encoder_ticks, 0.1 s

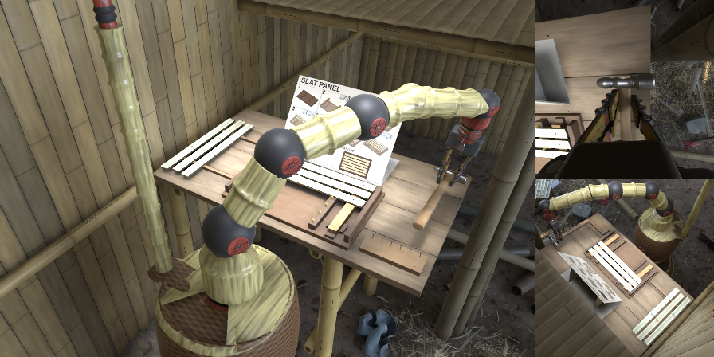R joints 31 37 33 34 7 79 -31, 699 -369 874, 1 12 -99, -3 -99 -12, 24. Torso joints 72. Base. Camera -522 -485 1713, 66 44 -61, 54 -84 -2
2404,2473,2426,2429,2122,2942,1698,24,72,0,0,2048

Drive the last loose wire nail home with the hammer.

2442,2424,2443,2476,2217,2987,1678,0,72,0,0,2048
